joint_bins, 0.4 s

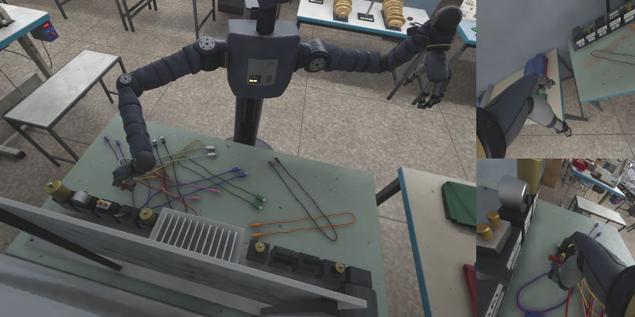R joints 75 64 -91 83 -128 98 -31, 515 -557 33, 22 -14 -97, -53 -85 0, 2, tips 18 34 106, 19 56 107, 7 45 63, -10 43 56, -22 42 51. L joints -6 83 62 107 91 -109 12, 354 497 376, 0 0 -100, -100 0 0, 96, tips 15 12 123, 21 -106 124, 4 -106 125, -13 -107 122, -28 -104 102. Torso joints 657. Base. Camera 954 -179 862, -57 8 -82, 6 100 5

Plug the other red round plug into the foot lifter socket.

128 128 128 128 128 128 128 1 128 128 128 128 128 128 128 128 128 128 128 128 128 128 128 128 128 128 128 128 128 128 255 128 128 128 128 128 128 128 128 128 128 128 128 128 128 128 128 128 128 128
